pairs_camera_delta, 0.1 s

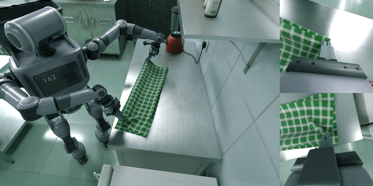R -107 139 890, 44 70 56, -27 70 -66, 3. L 65 -275 1287, -39 60 69, 9 -73 68, 2. Camera 1704, -1 -69 -72

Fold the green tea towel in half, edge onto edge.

R: position x=+13 y=-7 z=-13 rotation rx=-1.0 ry=+2.6 rz=-3.8 grip=-2 | L: position x=+13 y=-6 z=-12 rotation rx=+0.0 ry=+1.1 rz=-3.2 grip=-2
